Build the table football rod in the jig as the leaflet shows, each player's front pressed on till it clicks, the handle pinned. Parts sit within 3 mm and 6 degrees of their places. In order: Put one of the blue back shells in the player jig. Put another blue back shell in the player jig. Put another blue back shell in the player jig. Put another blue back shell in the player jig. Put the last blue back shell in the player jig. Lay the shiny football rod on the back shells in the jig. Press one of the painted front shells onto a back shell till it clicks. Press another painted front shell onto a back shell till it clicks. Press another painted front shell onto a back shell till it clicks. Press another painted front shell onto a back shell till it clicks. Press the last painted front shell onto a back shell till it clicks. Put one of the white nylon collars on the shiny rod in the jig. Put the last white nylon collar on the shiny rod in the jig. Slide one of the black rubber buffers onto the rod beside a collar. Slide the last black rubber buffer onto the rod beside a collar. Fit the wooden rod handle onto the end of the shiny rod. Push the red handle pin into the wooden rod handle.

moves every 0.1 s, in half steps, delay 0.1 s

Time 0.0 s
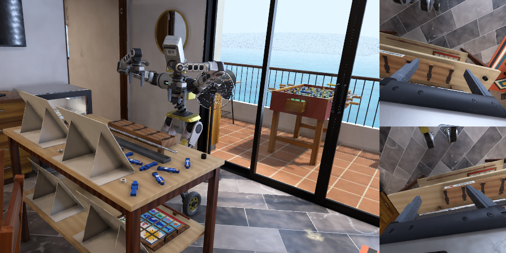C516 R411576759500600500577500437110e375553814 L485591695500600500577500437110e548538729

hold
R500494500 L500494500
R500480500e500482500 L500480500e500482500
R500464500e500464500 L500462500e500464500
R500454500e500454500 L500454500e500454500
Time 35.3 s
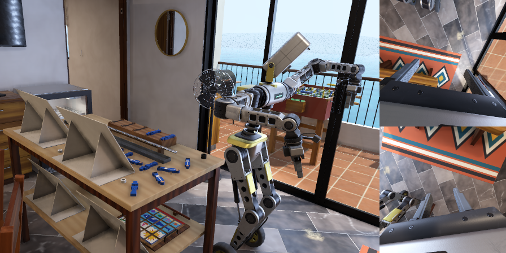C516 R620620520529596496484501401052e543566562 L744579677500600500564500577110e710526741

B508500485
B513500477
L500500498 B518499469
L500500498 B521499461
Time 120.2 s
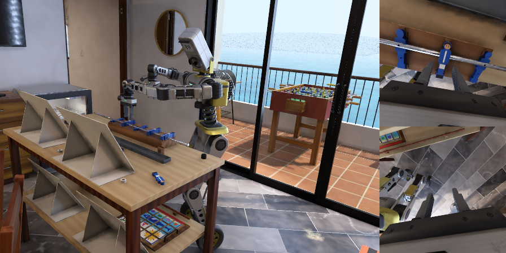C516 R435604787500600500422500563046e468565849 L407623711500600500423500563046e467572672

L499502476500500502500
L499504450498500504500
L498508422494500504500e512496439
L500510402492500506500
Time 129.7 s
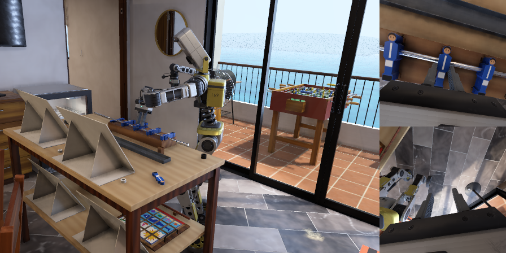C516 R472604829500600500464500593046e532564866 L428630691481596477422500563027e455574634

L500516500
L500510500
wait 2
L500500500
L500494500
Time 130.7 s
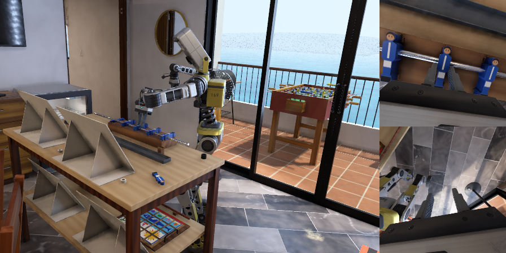C516 R472604829500600500464500593046e532564866 L429631691482596477422500563027e455575633

hold
hold
L498486502
L496474506
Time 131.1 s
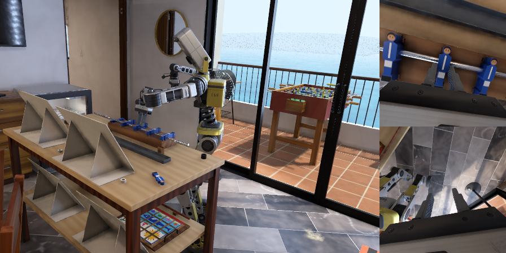C516 R472604829500600500464500593046e532564866 L429630691481596477422500563027e455575634

L483474515
L471482524
L468488526
L475492521
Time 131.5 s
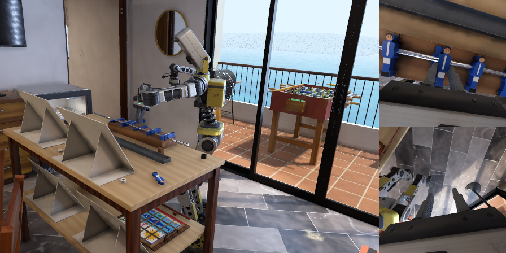C516 R472604829500600500464500593046e532564866 L423625696482596477422500563027e451573638

L485496511
hold
L500500500
hold
hold
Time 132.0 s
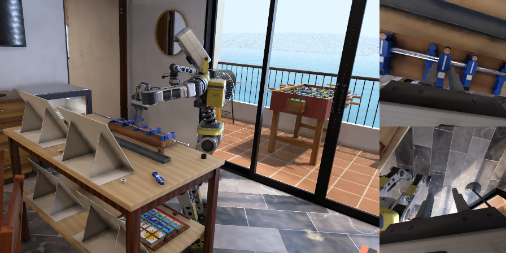C516 R472604829500600500464500593046e532564866 L422624697481595477422500563027e450573640

L515508487
L527518476
L534524472
L529524476
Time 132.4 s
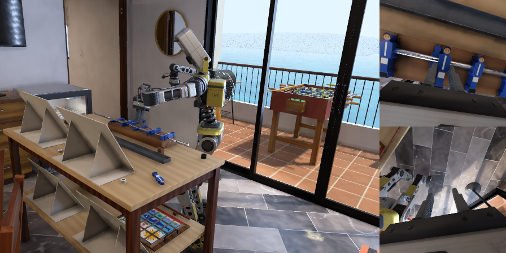C516 R472604829500600500464500593046e532564866 L425626694481595477422500563027e452574637

L519522485
L506520494
L500518500
L500516500
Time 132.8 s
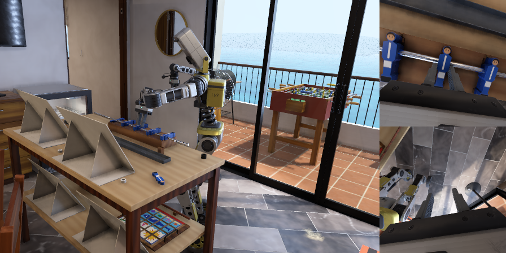C516 R472604829500600500464500593046e532564866 L429631691481595477422500563027e456575633

L500516500
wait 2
L500510500
L500504500
L500498500
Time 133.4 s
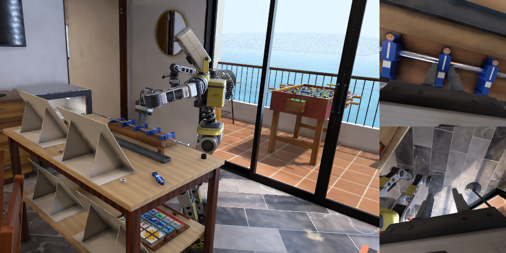C516 R472604829500600500464500593046e532564866 L429631691481595476422500563027e455576634

L500494500
L500492500
hold
hold
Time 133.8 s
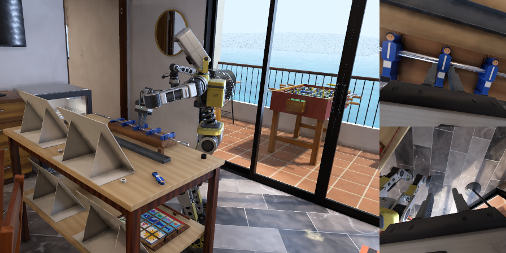C516 R472604829500600500464500593046e532564866 L429631691482596477422500563027e456576633

hold
L500500500
L500504500500500500519
hold
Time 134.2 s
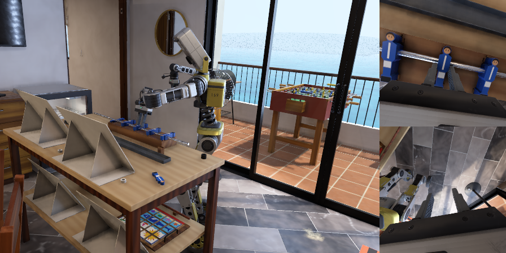C516 R472604829500600500464500593046e532564866 L429631691482596477422500563027e456576633

L502502500
L502502500
L502498500
L500482500
L500464500
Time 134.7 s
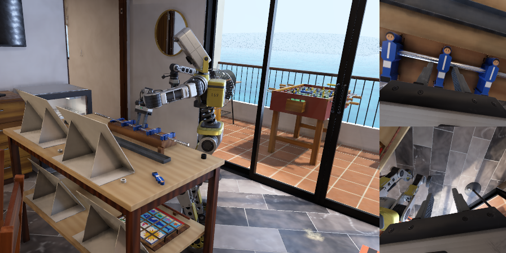C516 R472604829500600500464500593046e532564866 L429631691482596477422500563046e456576633

L500460500e496476502
L500468500
L500482500
hold
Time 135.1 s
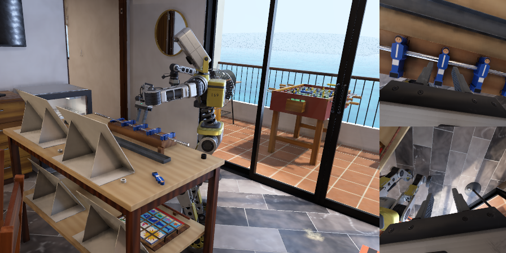C516 R472604829500600500464500593046e532564866 L429624691482596477422500563046e455572633

L500500500
L500500500
L500500496500500500506
L507502474500496500500
L517504449502488500500
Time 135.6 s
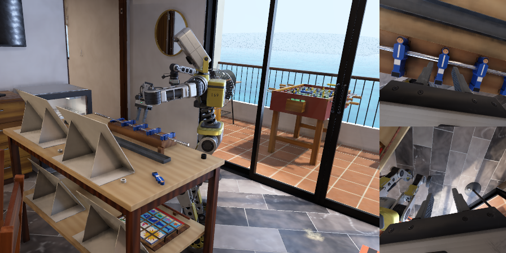C516 R472604829500600500464500593046e532564866 L429623691482596477422500563052e455571633

L527506419502482500500
L532506398502476498500
L534506388504474498500
L537506386504474498500
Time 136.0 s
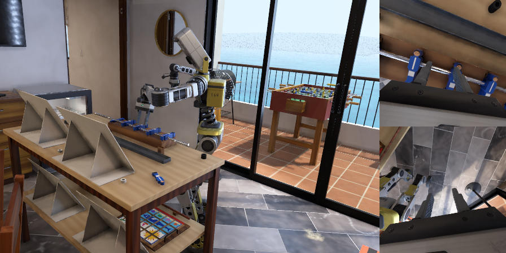C516 R472604829500600500464500593046e532564866 L435624672486596477414500551052e475569617

L537506386502474500500
L537506386500474498500
L537506386500474498500
L537508386500474498500
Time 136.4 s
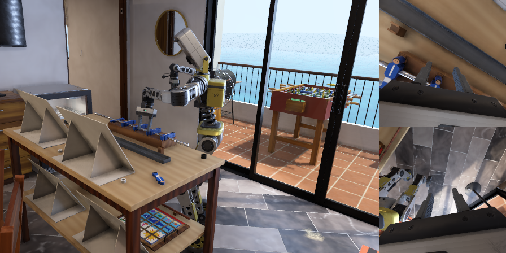C516 R472604829500600500464500593046e532564866 L441625650490597476406499535052e495565610

L537508384500474500500e596480496
L537506386500474500500e588486501
L535506386500472500500
L535506386500472498500
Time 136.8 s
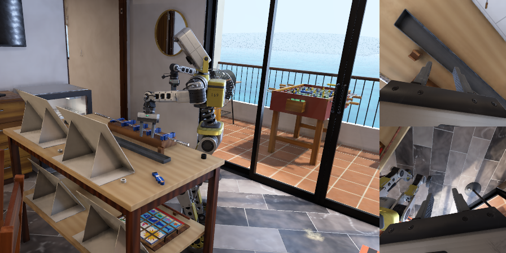C516 R472604829500600500464500593046e532564866 L449627625495597476401500516052e516561608

L537506386498474498500
L537506386498474500500
L537506386498474500500e528498506
L535506386498474500500e514506503
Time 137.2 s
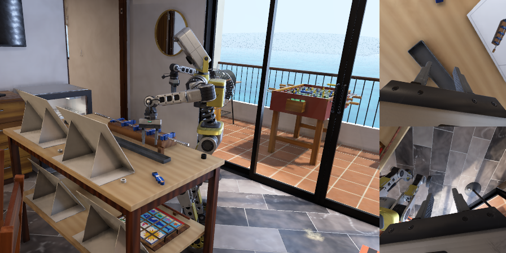C516 R472604829500600500464500593046e532564866 L457628601501597475400500496052e526557610

L535506386498474500500
L537508386496474500500
L537506386496474500500
L534506388496474500500
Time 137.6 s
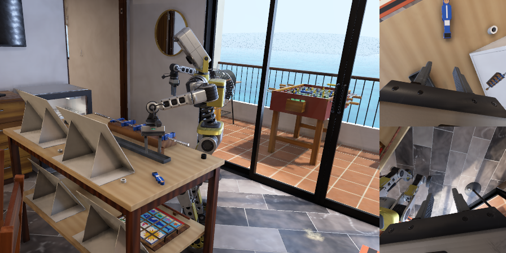C516 R472604829500600500464500593046e532564866 L466630573507597475403501474052e527558610

L532506392496476498500
L530506400494478498500e460516492
L523504421496482500500e466520494
L515502449496488500500e476514497
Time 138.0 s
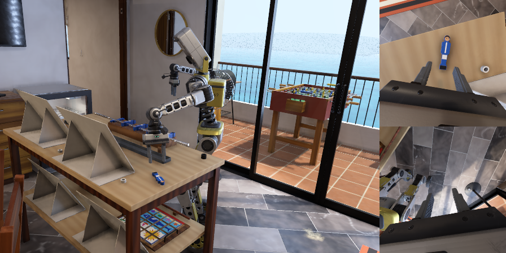C516 R472604829500600500464500593046e532564866 L472631553512596474409501459052e521560609

L505500474498494500500e486506499
Le492500500
hold
hold
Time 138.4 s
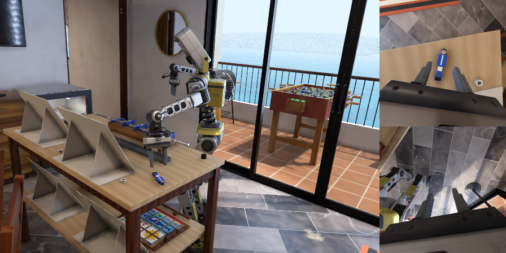C516 R472604829500600500464500593046e532565866 L474631545513596474411500454052e518562608

hold
hold
L502520500
L502540502498500500500
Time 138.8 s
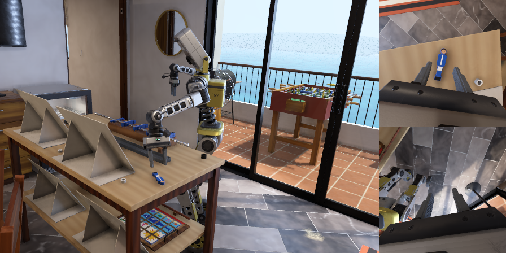C516 R472604829500600500464500593046e532565866 L474631545513596474411500454052e518562608

L500554502
L498560502
L500552500
L500538500
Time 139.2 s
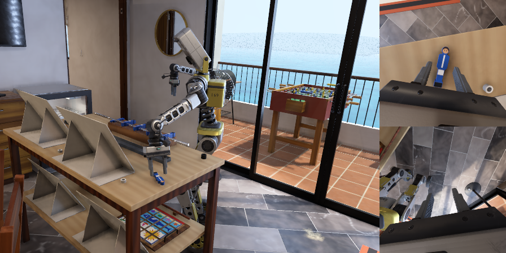C516 R472604829500600500464500593046e532565866 L474644546514595473411500454052e513564608

L500518500
hold
L500500502
L500500502500500500460
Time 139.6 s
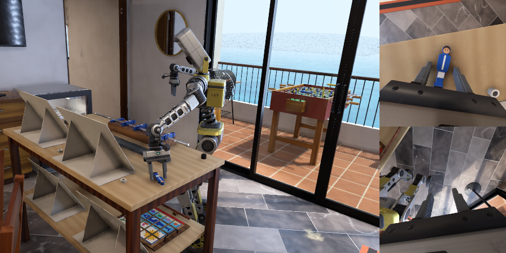C516 R472604829500600500464500593046e532565866 L474647546513595473411500454052e512564608

L500500500500500500460
L500500500500500500460
L500500500500500500490
L500500500500500500490
L500500500500500500490
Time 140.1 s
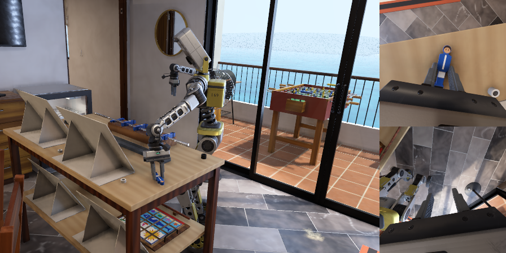C516 R472604829500600500464500593046e532565866 L474647546513595473411500454027e512564608

L500500500
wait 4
L500474504
L495446510500502500500
L486420529502510500500
L475412551504516500500
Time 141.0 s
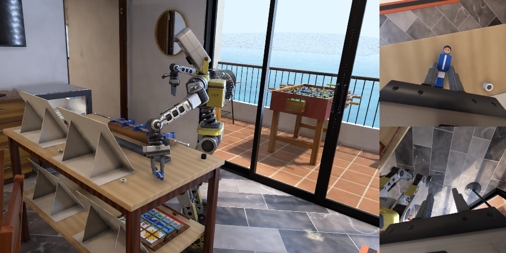C516 R472604829500600500464500593046e532565866 L473637549512596473410500457027e518561608

L464426574504520500500e542484506
L457450594504522500500e534494506
L450474605502522500500
L448490611502520500500
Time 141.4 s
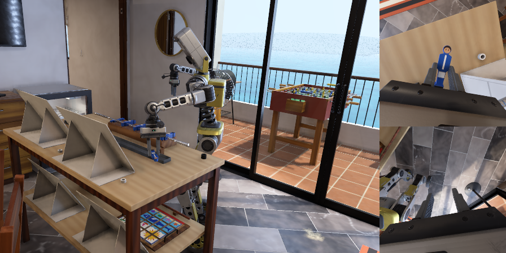C516 R472604829500600500464500593046e532564866 L466625564508596473405500470027e525559609

L445498613504520500500
L445500613504520500500
L447502613504520500500
L447502613504520500500
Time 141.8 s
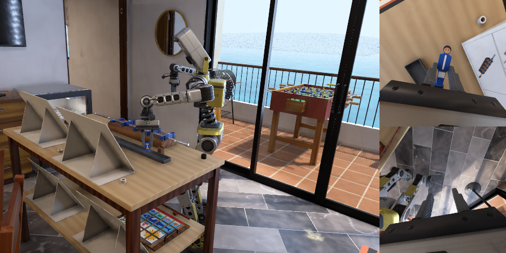C516 R472604829500600500464500593046e532564866 L454624588504596473401500484027e523558609

L448502611502522500500
L448502611502522500500e442522495
L448502611502520500500
L448500611502520500500
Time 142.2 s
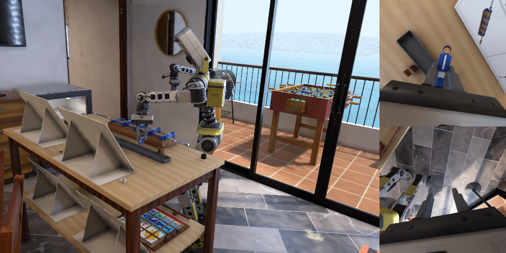C516 R472604829500600500464500593046e532564866 L442624615499597474400500502027e510562608

L448500611502520500500
L448500611500520500500
L448500611500520500500
L448500609500520502500
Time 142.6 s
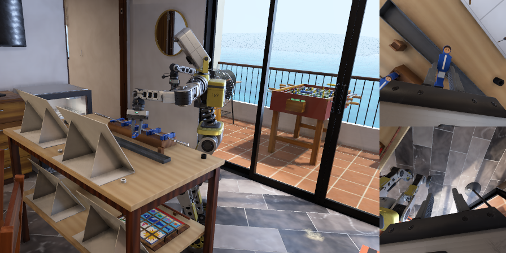C516 R472604829500600500464500593046e532564866 L432624636496597475401500515027e496565609

L448500609500520502500
L448500609500520500500
L448500611500520500500e400514558
L448500611500520502500e408506563
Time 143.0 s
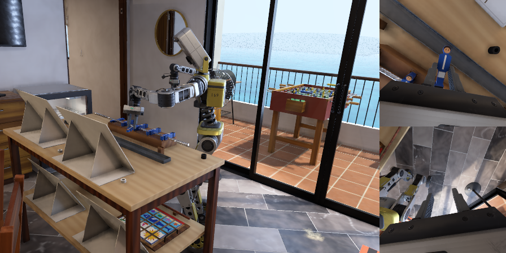C516 R472604829500600500464500593046e532564866 L421624660492597475404500529027e475570617

L448500609500520502500e414508571
L448500609500520502500
L448500611500520502500
L448500611498520502500
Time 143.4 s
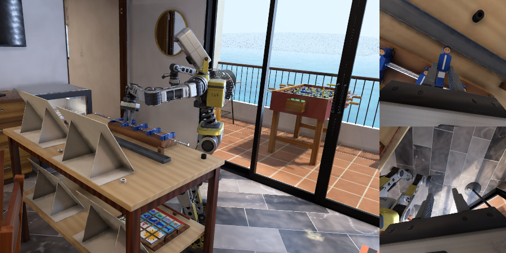C516 R472604829500600500464500593046e532564866 L409624684488596476410499543027e455572633

L448500609498520502500
L450500609498522502500
L450500605498520502500
L452498599498518502500
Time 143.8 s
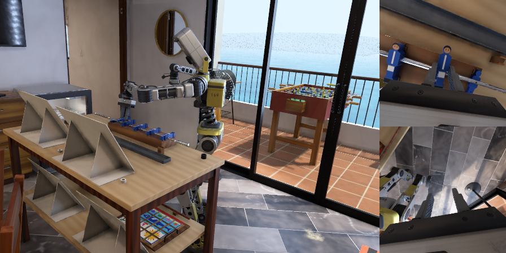C516 R472604829500600500464500593046e532564866 L398625708484596476417500556027e442573654

L464498576500514502500
L475500549500510502500
L487502521
hold
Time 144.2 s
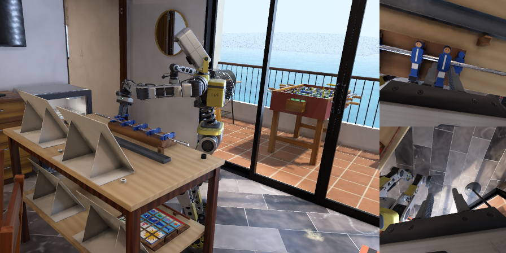C516 R472604829500600500464500593046e532564866 L391624722481595477423500563027e437573672

L500500500
hold
hold
L483508511
L467516524
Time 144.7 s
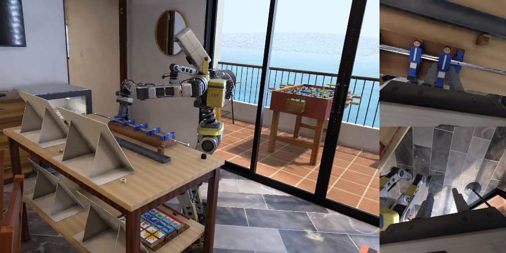C516 R472604829500600500464500593046e532564866 L391624723481595477423500563027e437573672

L460520532
L464520530
L477520521
L489520509
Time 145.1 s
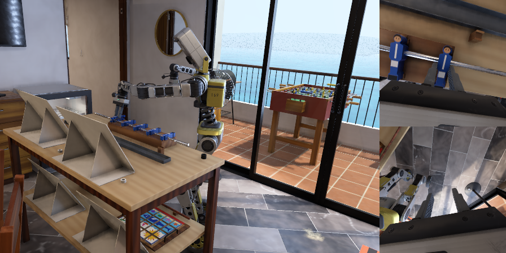C516 R472604829500600500464500593046e532564866 L383629729482596477423500563027e437574683

L496520502
L498518500500502500500
L500514500
hold
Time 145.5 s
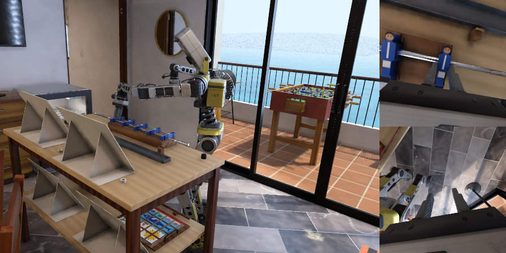C516 R473604829500600500464500593046e532564866 L382631730481595477423500564027e437575685

hold
L500508498
L500504498
L500498498e498490496
L500492500
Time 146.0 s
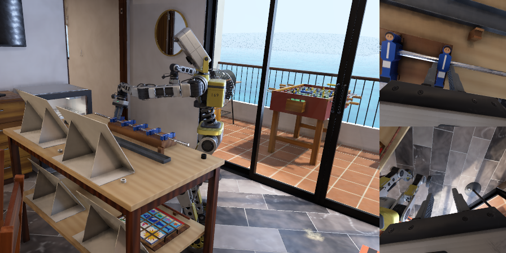C516 R472604829500600500464500593046e532564866 L382631730481595477423500564027e437575685

hold
hold
hold
hold
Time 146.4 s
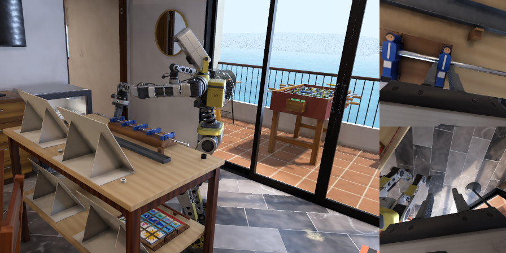C516 R472604829500600500464500593046e532564866 L382631729481596477423500564027e437574685

L500500500
L500504500500500500519
L500504500
hold
hold
